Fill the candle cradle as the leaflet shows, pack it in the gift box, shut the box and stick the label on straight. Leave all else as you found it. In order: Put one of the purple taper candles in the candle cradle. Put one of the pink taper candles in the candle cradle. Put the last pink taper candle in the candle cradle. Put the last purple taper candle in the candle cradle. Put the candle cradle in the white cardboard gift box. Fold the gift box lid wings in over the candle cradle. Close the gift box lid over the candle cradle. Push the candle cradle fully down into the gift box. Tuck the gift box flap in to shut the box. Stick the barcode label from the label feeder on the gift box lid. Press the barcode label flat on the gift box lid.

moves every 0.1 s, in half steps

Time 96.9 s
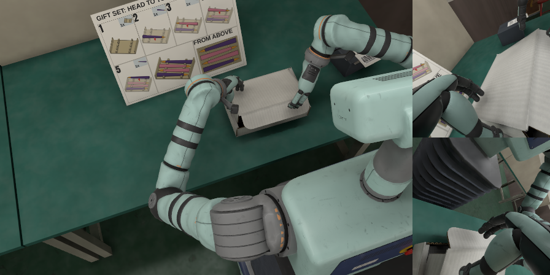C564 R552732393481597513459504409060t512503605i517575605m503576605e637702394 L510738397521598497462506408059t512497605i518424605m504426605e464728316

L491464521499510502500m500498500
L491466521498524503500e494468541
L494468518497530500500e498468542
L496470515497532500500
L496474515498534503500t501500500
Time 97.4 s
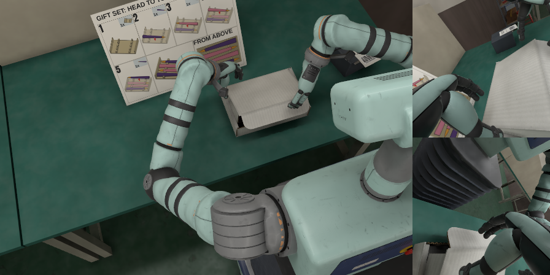C564 R552732393481597513459504409060t512503605i517575605m503576605e637702394 L507730403518598491444503417060t512497605i518424605m504424605e462720326

L498476516499534502500
L497478513497528500500
L497480510497522500500
L498486506499516502500
L499492502500512500500
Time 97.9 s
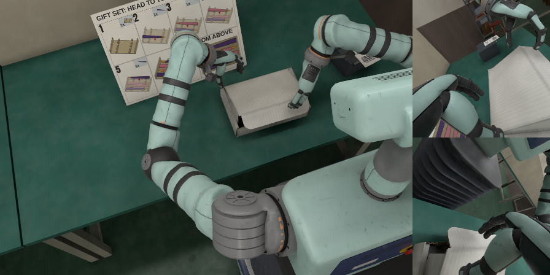C564 R552732393481597513459504409060t512503605i517575605m503576605e637702394 L506725406514598485425500434060t513497605i518424605m504424605e462712335

L498494499
hold
hold
hold
R501500496501498498500 L525508520500510503500
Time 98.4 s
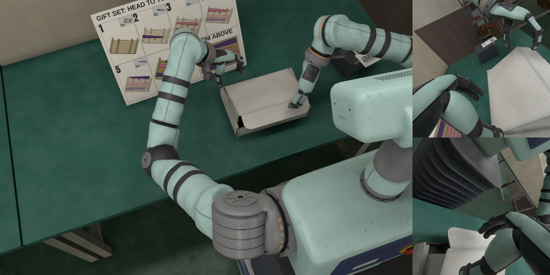C564 R552732393481597513459505409060t512503605i517575605m503576605e637702394 L506725407514598484423501437060t513497605i518425605m504424605e462711335

R501502496504498498500 L550520541502520504500
R502506497507498498500 L566528556505526504500
R502506494507498498500 L575532563505528504500
R500506493507498498500 L575536560505528504500
R502504491507498498500 L565538553506524505500
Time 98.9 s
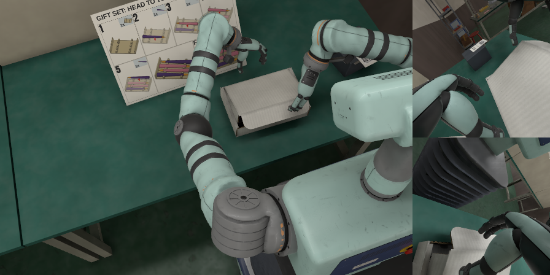C564 R552735392483597519461511409060t512503605i517575605m503576605e636702394 L524735423507598483409499458060t513497605i518425605m504424605e482705352

R500504493508498496500 L552544535505516504500
R499506492507498498500 L541552516503508502500
R499506492505498496500 L532558507504504501500
R499504494505498496500 L524554501
L516536495
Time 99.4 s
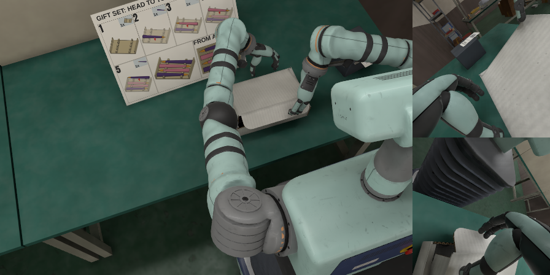C564 R553737392486596524463517409060t512503605i517575605m503576605e635703394 L533750428505599485407499464060t513497605i518425605m504424605e497702358

R500500497503500500500 L512516491
R499500494507500498500 L506504489
R499500494512502494500 L502498491
R497502498516504492500 L499496492
R496504499519506492500
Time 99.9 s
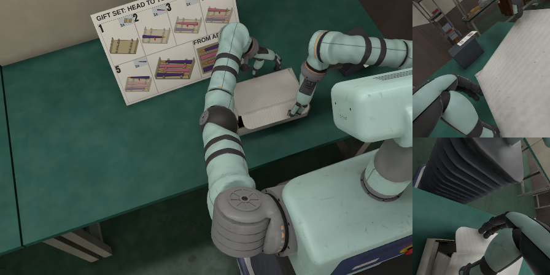C564 R553738392490594534462528412060t512503605i517575605m503576605e634702394 L535752426505599485407499464060t513497605i518425605m504424605e497704356

R496504499520510490500
R494502501519512492500 L500496497
R492500504516516492500m500499500 Lt500501500
R491500505513520493500m500498500
R491500505509522495500
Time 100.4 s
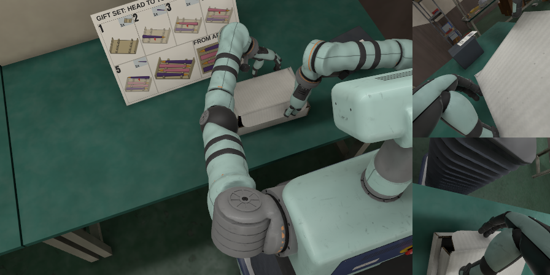C564 R551738393503588548453544423061t512503605i517575605m505577605e630699396 L535752426505599485407499464060t512497605i518425605m504424605e497704357

R492500504505522496500e484502501
R493500502504518498500m498497501
R496500502504514498500m498496501 Lt503501500
R496498502501510498500
R496498502500506500500m497496500
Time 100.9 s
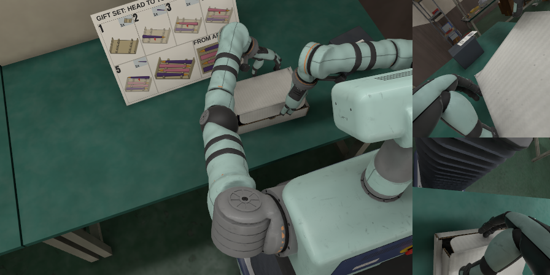C564 R551739394512586549444546431060t512503605i517575605m505577606e627698397 L535752426505599485407499464060t511497604i517425605m504424605e497704357

Rm497496500 Lt504500500
Lt505500500i501499501
Rm497496500
Li501499500
Lt506500500
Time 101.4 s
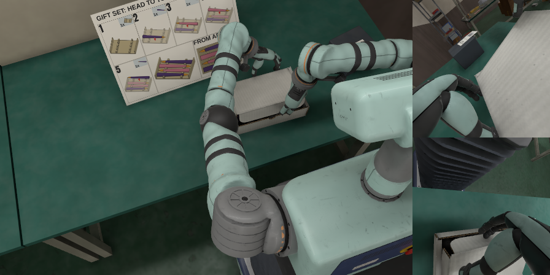C564 R550739394512587549444546431060t512503605i517575605m503575605e627698397 L534751426505599485407499464060t511497604i518425606m504424605e497704357

hold
hold
R497500500500506503500 Lt506500500
R496504502498512506500 Lt507500500
R496506502495514506500
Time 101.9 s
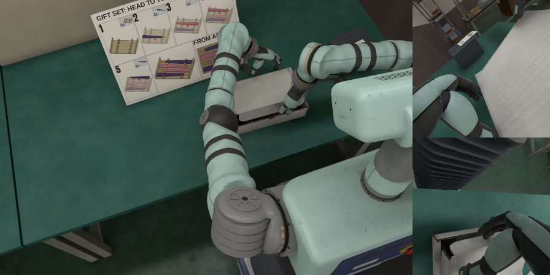C564 R550740394512588547439544433059t512503605i517575605m503574605e628699396 L534752426505599486407499464060t511497604i518424605m504424605e497704357

R496508502496514505500m498499500
R496512499498514503500
R497514498499514504500m498500500 Lt508500501
R498516496499512504500
R501516496496508505500t501501500m498501501
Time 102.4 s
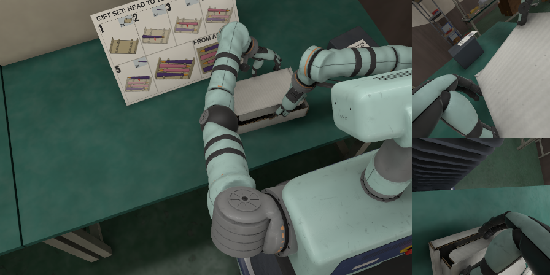C564 R549743393513589543431539439063t509499604i517575605m503573605e629703395 L534751426505599486407499464060t511497605i518424605m504424605e497704357

R504514495487504513500t503503500 Lt508500500
R505512496480498523500t505506501m499502501 Lt509500500
R507516498478492526500t508508501m499501500 L500496497
R508522499475490526500t511511501 L497494500498502499500
R509528502471490528500t513513502e535552461 L496494505t510501500
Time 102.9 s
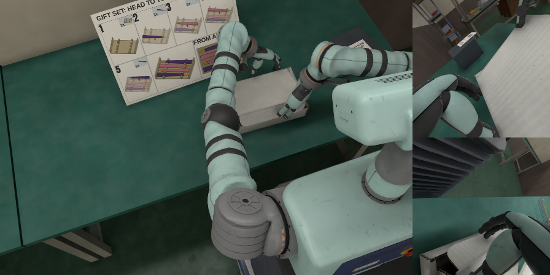C564 R550742390495595530430518431069t502494602i517575605m502577606e636707391 L534751426505599485406500465059t512495605i518423605m504424605e498702357

R508536503468490528500t517516502e531556456 L497492508
R499500504501500498500t519518502m500499500e499498502 L499500502500500500500
R496500505505502494500t522521502m501498499e491492508 Lt508503499i500501500
Rt522518500e503510492
Rt518517499 Lt502502499
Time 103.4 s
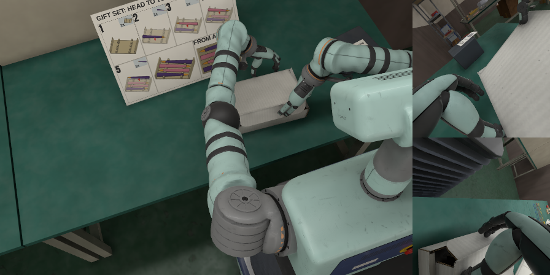C564 R550741392493595530431516430064t509501604i517575605m504579605e638708390 L534751427505599485406500466060t518497604i518424605m504424605e499702358

Rm499495500 Lt501502500
R500510493t518517498 Lt500502500
R499508494t519517498m499494500 Lt499502500
R499506494m499493500
R499506494t519518498 Lt498501500
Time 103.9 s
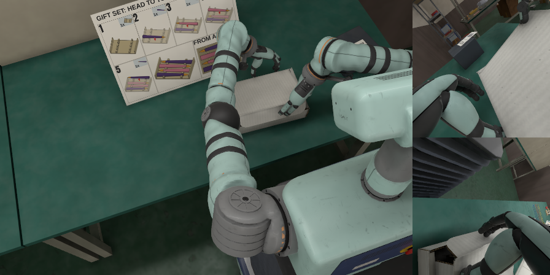C564 R550740391492595529431516429062t511502604i517575605m505578605e638708391 L534751427505599485406500466061t517498604i518424605m504424605e498702358

R500506497t519518498m498492500 Lt497500500
R500506497 Lt496499500
R500504497m498491500
R500502497t518517498
R501502498t517517498m498492500
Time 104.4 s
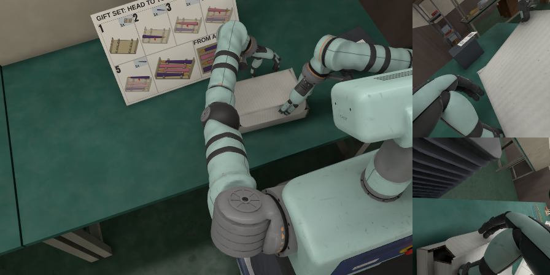C564 R550739392492596528432515429058t515504604i517575605m504575605e638707391 L534751427505599485406500466061t513498604i518424605m504424605e498702358

Rm498493500
R501504496t514515498
R501504496m498495500 L500494497
R504498495t513514499 L497482500500504500500
R505488494t512513499m498496500 L490466500500506500500
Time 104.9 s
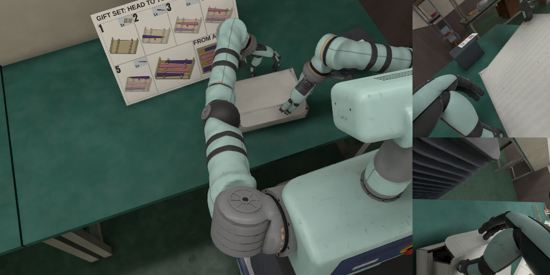C564 R550738391492596527431514429053t520508604i517575605m503572605e638706391 L533749428505599485405500467061t513498604i518424605m504424605e499701358

R505480494 L475442490500504500500
R504474495497504500500t507507500m499499500 L457422480501504498500
R509470495498508499500t499500501m501503500 L438424460506502489500
R516472495501512498500t490490501m502505500 L422436440512502481500
R521478499502518497500t488488501 L416454423516502472500
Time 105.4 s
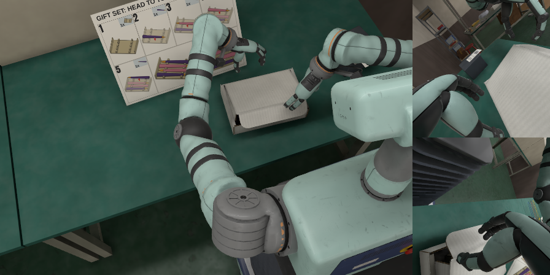C564 R554732391494596528426515434050t522511605i517575605m503574605e641702392 L518731418514599493405511470061t513498604i518424605m504424605e482707351

R528484504502524494500t489490500 L417470411520502465500
R535490507502528491500t493494500 L416478410521502463500
R538492506502532491500e529486495 L417480414521504463500
R538494509503532492500 L436488423518504463500
R538496509503532492500 L461500432514502465500
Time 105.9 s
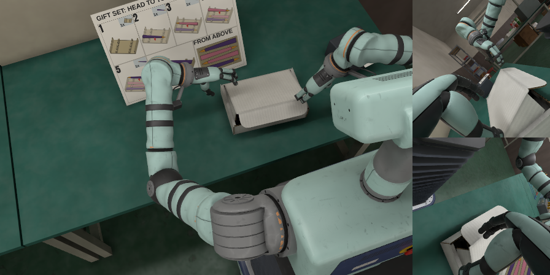C564 R564730394509595530412522458059t513503605i517575605m504575605e649697392 L499726396545588512414547477061t513498604i518424605m504424605e464723324

R538502509503534490500 L492512441511502466500
R538506509503534490500 L517524448510502465500
R537510511503532492500 L534532453509500462500
R534514508503530492500 L540534458508500463500
R530516508503528492500 L538530461506502469500
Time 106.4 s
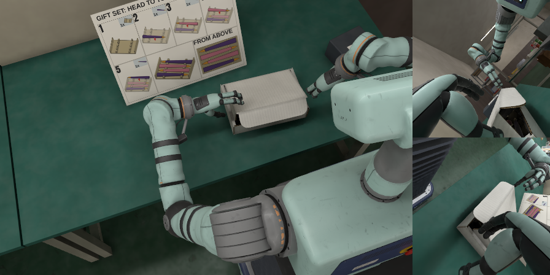C564 R574733397526593527405530488059t513503605i517575605m504575605e656692390 L506734383571567520435574484061t513498604i518424605m504424605e473737307

R524516508502522494500 L531524466504502475500e547530468
R516512505501516496500 L521518476503500482500
R509508502501510496500 L512512484503500490500
R504502501 L506504492
hold
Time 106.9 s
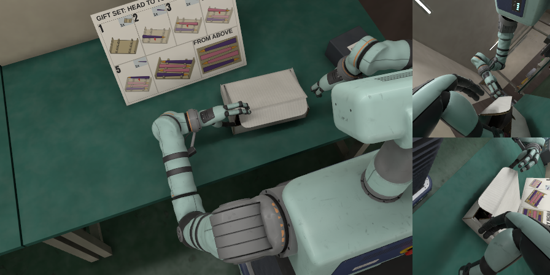C564 R578736398532592525406533498059t513503605i517575605m504575605e658692389 L511737379578558522444581486061t513498604i518424605m504424605e481742301

L500498497
R500498497
hold
hold
L501498498
L503498500
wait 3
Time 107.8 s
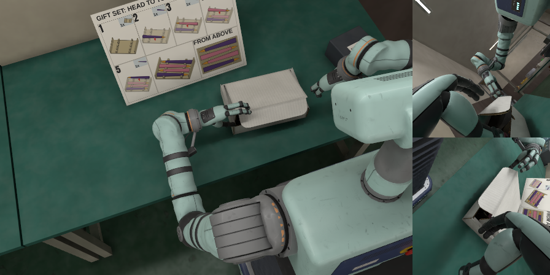C564 R578736398532592525406533498059t513503605i517575605m504575605e658692389 L511737379578558522444581486061t513498604i518424605m504424605e481742301

Rt500504500i500495500m500494500 L510500500500500497500
Rt500510500i500490500m500489500 L523504503500502497500
Rt500510500i500489500m500488500 L530502503
Rt500510500i500489500m500488500 L532498504
Rt500510500i500488500m500488500 L527492501
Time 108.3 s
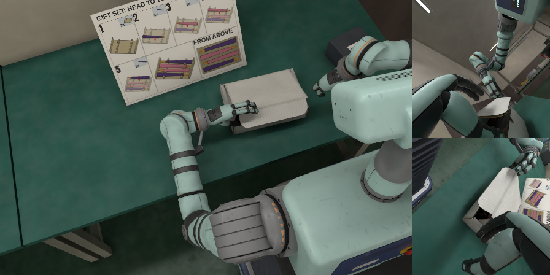C564 R578736398532592525406533498038t513513605i517564606m504563605e658692389 L517738380579557521444582486061t513498604i518424605m504424605e485743303

Rt500510500i500489500m500492500 L518482496
Rt500511500i500494500m500494500 L505474496
Rt500502499i500497499m500498499 L499466502
Rt501510497i500492497m500494498 L497462508
Rt500501500i500499500m500499500 L497458510
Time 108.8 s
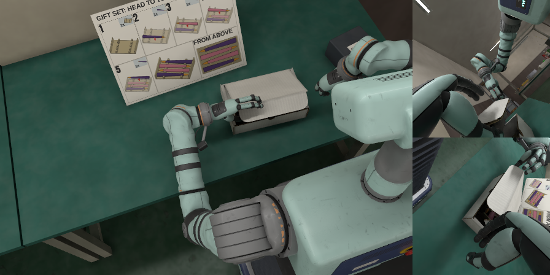C564 R578736398532592525406533498016t513524604i517552605m504553605e658692389 L519731381579558521444582486061t513498604i518424605m504424605e484742304

Rt501510498i500495499m500497500 L499458514
Rt501516494i500492497m500496498 L497458518
Rt499499500i500501500m500500501 L494458521e494488534
Rt499494502i500505502m500502501 L495460524
L496464522
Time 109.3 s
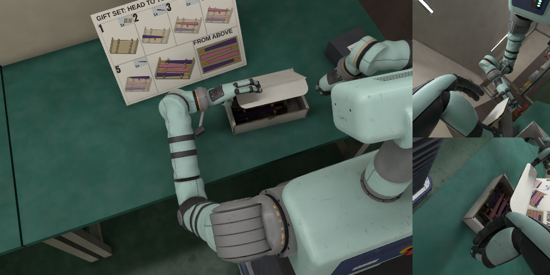C564 R578736398532592525406533498007t513531603i517550604m504551605e658692389 L517720387579557521444582486061t513498604i518424605m504424605e481739312

L494468521t500499501
L495470524
L495472524
L494476521
L497480518t500498500
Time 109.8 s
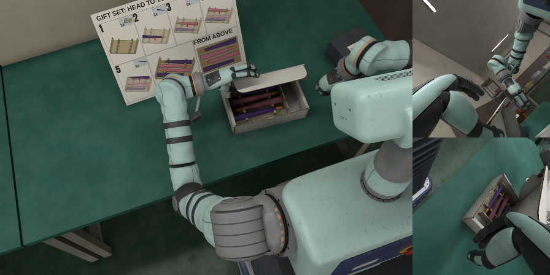C564 R578736398532592525406533498014t513526604i517553606m504552605e658692389 L515713393579557521444582486061t513498605i518424605m504424605e478735319

L497484513
L500490507
L499494502
hold
hold
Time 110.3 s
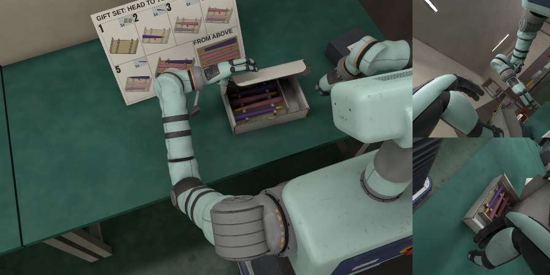C564 R578736398532592525406533498014t513526604i517553606m504552605e658692389 L515711396579557521444582486060t513497605i518424605m504424605e477733322

hold
R476500492503494502500 Lt500499499
R453504486504488505500
R437506484504484505500e445536516
R429510484506480505500
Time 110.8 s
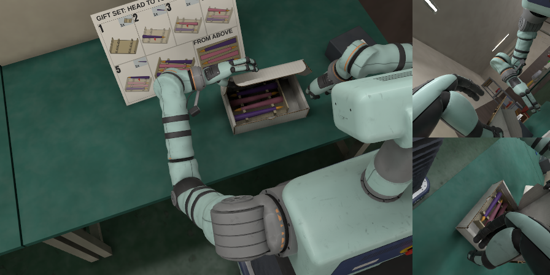C564 R569737396527592529405531491014t513526604i517553606m504552605e650697391 L515711396579557521444582486059t513496604i518424605m504424605e477733322

R435516486506482505500
R443522489504486505500 Lt500501501
R455528496502488504500
R466530502502490504500
R472528504502494504500
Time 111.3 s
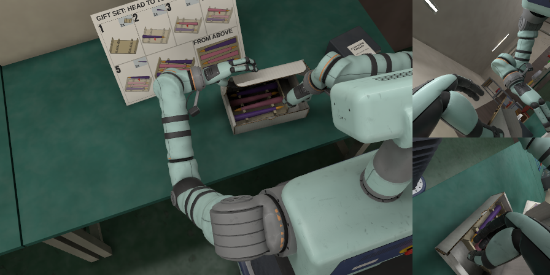C564 R554744395520592535406528479014t513526604i517553606m504552605e638706392 L515711396579557521444582486061t513498605i518424605m504424605e477733322

R479522504503496502500
R485514503502496501500
R490506503
R496502502
hold
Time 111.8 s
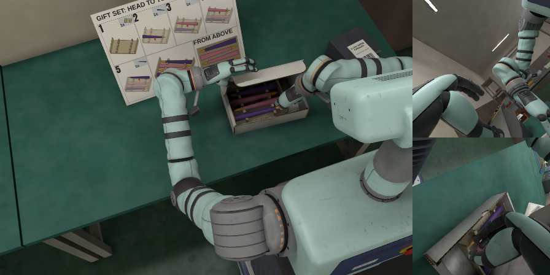C564 R549749396518592536407528477014t513526604i517553606m504552605e634709391 L515711396579557521444582486061t513498605i518424605m504424605e477733322

hold
Lt499499500
hold
Lt499498499
hold
R503496500
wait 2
L501496498t500500501
hold
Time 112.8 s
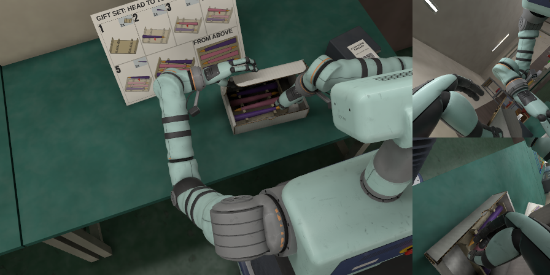C564 R550748396518592536407527477014t513526604i517553606m504552605e635709391 L515711396579557521444582486059t512496604i518424605m504424605e477733322

R500504500502498501500 Lt500500501
R496516505506498502500
R495524509506498502500
R498524509504498501500
R498522506 Lt501499500
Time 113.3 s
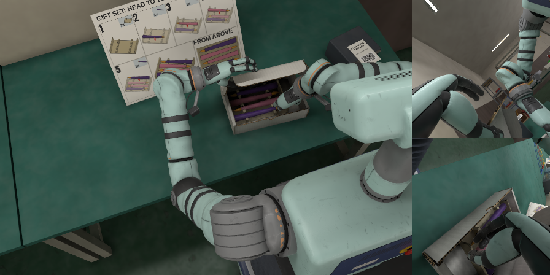C564 R549753398517591539407527477014t513526604i517553606m504552605e635712389 L515711396579557521444582486060t512497605i518424605m504424605e477733322

R498516503
R499510502
R500506500
R500502500
hold
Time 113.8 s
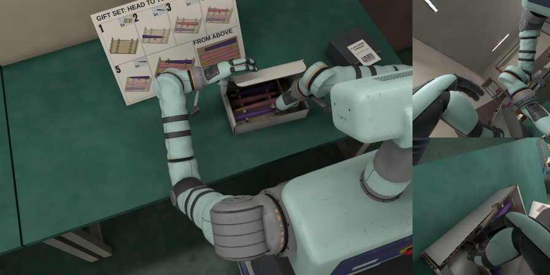C564 R548757400517590540407527477014t513526604i517553606m504552605e634713388 L515711396579557521444582486060t513497605i518424605m504424605e477733322

hold
hold
Rt500505500i500494500m500495500 Lt500499500
hold
Rt500505500i500494500m500494500
Rt500500499i500493500m500494500 Lt499499500
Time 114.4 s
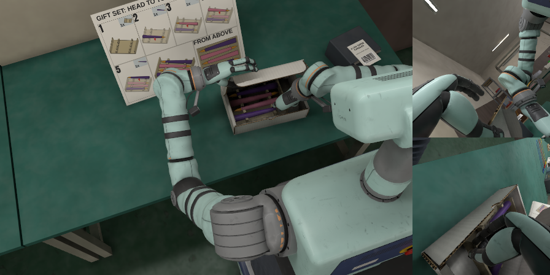C564 R548757400517590540407527477005t513529605i517547606m504547606e634713388 L515711396579557521444582486060t513497605i518424605m504424605e477733322

Rt500499500m500494500
Rt500504499i500498499m500499499
Rt501511497i500495497m500500498
Rt502517494i499493496m500498497
R506496499t502518493i499491495
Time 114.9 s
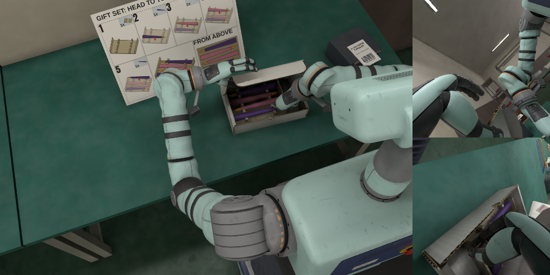C564 R548757400516590540407527477000t513532604i517545605m503544604e634713388 L515711396579557521444582486060t512497605i518424605m504424605e477733322

R509496502t501516494i499490496
R513494503
R520494503t501514495 Lt500500499
R520496503m500496499
R515498504
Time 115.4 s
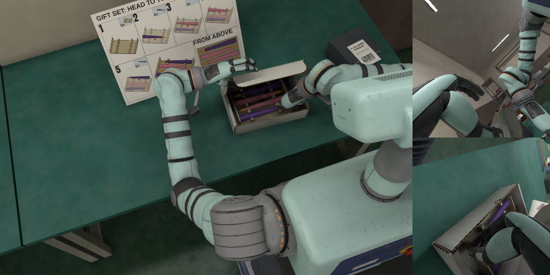C564 R552757401516590540407527477000t513532604i517544605m503544604e638712388 L515711396579557521444582486060t513497604i518424605m504424605e477733322

R509498502
R504498498e502508494 Lt500500501
R502498497e499508494
hold
R501498498
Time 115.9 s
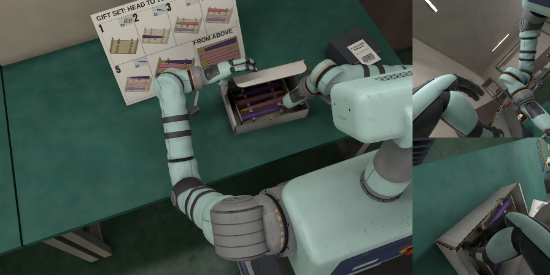C564 R553757401516590539407527477000t513532604i517544605m503544604e639713387 L515711396579557521444582486061t513498604i518424605m504424605e477733322

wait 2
Rt501508498i500495498m500498499
Rt500501500i500500501m500499500 Lt500498500
Rt500499500i500501500m500501500
Rt500499500i500502500m500502500
Rt500498500i500502499m500503500
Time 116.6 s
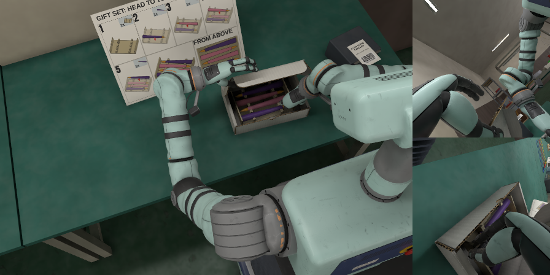C564 R553757401516590540407527477003t512529605i517544606m503545604e639713387 L515711396579557521444582486060t513497604i518424605m504424605e477733322

Rt500499499i500504499
Ri500505499
Ri500505498
Ri500502500
hold
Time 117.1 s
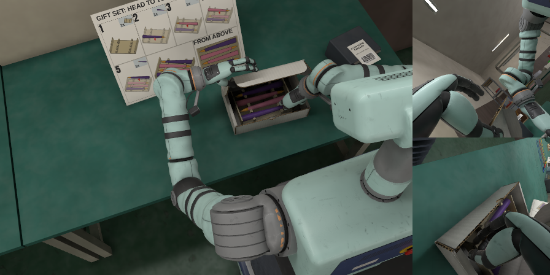C564 R553757401517590540407527477008t512528604i517549605m503547605e639713387 L515711396579557521444582486060t513497604i518424605m504424605e477733322

hold
hold
R501490496
R500480493
R501468488
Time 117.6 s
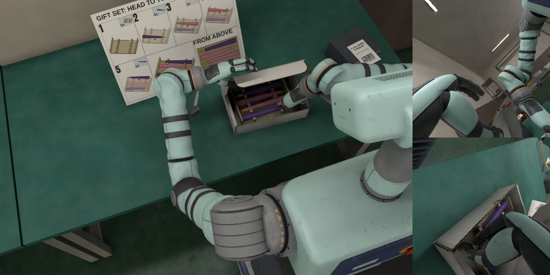C564 R553754400516590540407527477007t513528604i517548606m503547605e639712387 L515711396579557521444582486060t513497604i518424605m504424605e477733322

R504456485i500501500m500502500
R512446484500502500500t500501500
R525440484497506500500t500501501
R547442491494512498500m501502501
R576452500491518495500 Lt501500500
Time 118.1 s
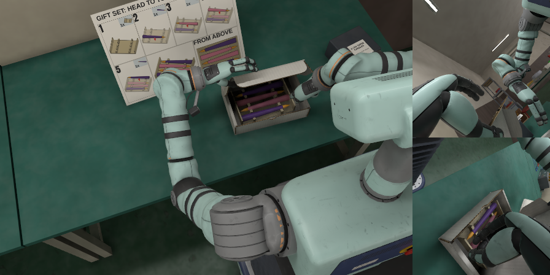C564 R562740397519591536405527482008t513529605i517549606m503549605e644703391 L515711396579557521445582486060t513497604i518424605m504424605e478733322

R584462506489520494500 Lt500501500
R572472508489518494500 Lt500501500
R554478506492516494500 Lt499500500
R535482504495512496500 Lt500499500
R519488502497506498500
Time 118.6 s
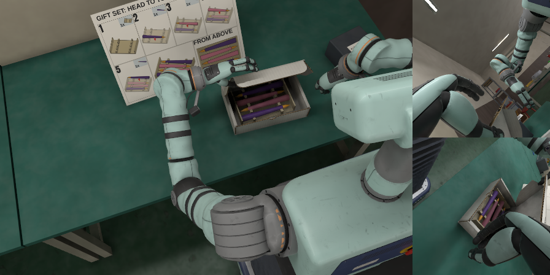C564 R577734399527592527405530493008t513529605i517549606m504550606e659692388 L515711396579557521444582486061t513498604i518424605m504424605e477733322

hold
hold
R501498498
hold
R504494501499500504500t500495500i500505500m500504500 L506502489t499499500
R511486506497500513500t500490500i500511500m500510500e526508480 L514510478502498501500
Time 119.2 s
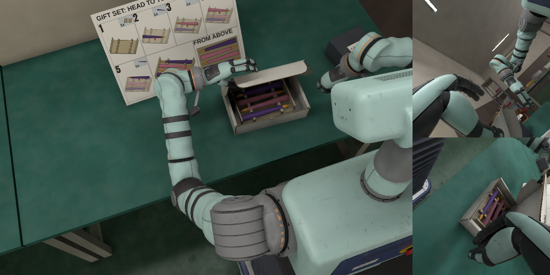C564 R578734399527593526405529494009t513528605i517550606m504551606e660691387 L515712395579557521444582486060t513497604i518424605m504424605e478734321

R517482508496500522500t500485500i500515500m500515500e540506468 L519516472
R520480510494500528500t500482500i500518500m500517500e548500461 L516520469
R519478515492500530500t500482500i500517500m500517500e543500460 L508522470500500500500
R515480517494500528500 L502524471
R508482519494500528500 L495522476500500500500t501500500
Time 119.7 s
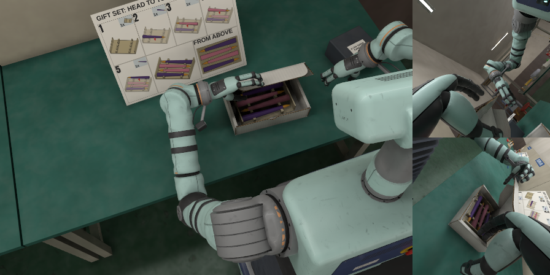C564 R582729403503598519400504492055t512506605i517574606m504573606e672692377 L519718388578558522444582486060t512497604i518424605m504424605e481739313

R499482522492500530500 L486516482
R490482525492500530500 L476510489
R478482529494500528500 L466502492
R467484530494502528500 L458494498499498502500
R463484532492502530500 L454490505498496506500
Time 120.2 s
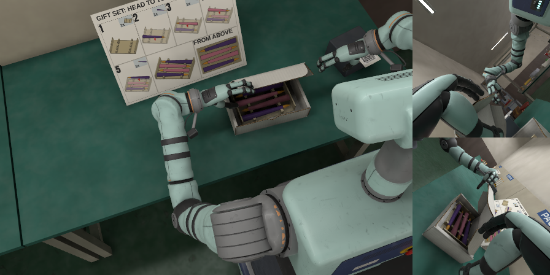C564 R576725410476596512403476493060t512503605i517575606m504575606e672698374 L511721385578558523444581485060t513497604i518424605m504424605e477738309

R462486529494500531500 L457488520497492513500
R460488525495500529500 L468484541496486522500e482476534
R461492515495500526500 L477484553495480526500
R459496501495500526500 L482490549494478528500
R461498488496502522500 L492496534493480525500
